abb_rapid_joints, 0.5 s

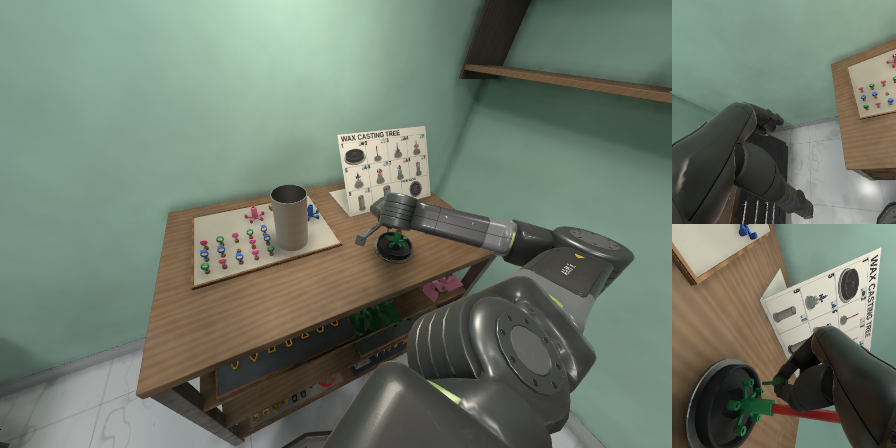R joints 114 112 -116 129 27 -79 37, 304 -593 96, -16 -56 -81, 92 -38 8, 0, tips 12 40 124, 17 49 125, 6 45 62, -10 43 56, -22 42 51. L joints 139 20 -67 88 97 -116 71, 367 50 510, 0 0 -100, -100 0 0, 96, tips 15 12 123, 21 -106 124, 4 -106 125, -13 -107 122, -28 -104 102. Torso joints 251. Head -49 37. Camera 95 -68 531, 48 -60 -64, -75 -66 6
T_ROB_R: MoveAbsJ [114.0,112.0,-115.5,129.3,27.2,-78.7,36.5], vmax, fine, tool0;
T_ROB_R: g_MoveTo 0.0;
T_ROB_R: Set_thumb [11.8,39.7,123.6];
T_ROB_R: Set_index [17.0,48.9,124.8];
T_ROB_R: Set_middle [6.1,45.1,62.3];
T_ROB_R: Set_ring [-10.2,43.2,56.2];
T_ROB_R: Set_little [-22.3,41.7,51.1];
T_ROB_L: MoveAbsJ [139.0,19.8,-66.7,87.9,96.8,-116.0,70.9], vmax, fine, tool0;
T_ROB_L: g_MoveTo 96.0;
T_ROB_L: Set_thumb [15.3,12.0,123.1];
T_ROB_L: Set_index [21.1,-105.7,124.2];
T_ROB_L: Set_middle [4.0,-106.2,125.3];
T_ROB_L: Set_ring [-12.5,-106.9,121.5];
T_ROB_L: Set_little [-28.1,-104.4,102.2];
Set_torso [251.4];
Set_head [-48.9,36.6];

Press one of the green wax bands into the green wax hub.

T_ROB_R: MoveAbsJ [112.8,112.7,-117.1,129.0,25.2,-76.7,37.9], vmax, fine, tool0;
T_ROB_R: Set_thumb [15.9,45.7,122.6];
T_ROB_R: Set_index [18.0,44.9,123.8];
T_ROB_R: Set_middle [6.1,44.1,64.5];
T_ROB_R: Set_ring [-10.3,42.6,56.4];
T_ROB_R: Set_little [-21.6,41.8,51.9];
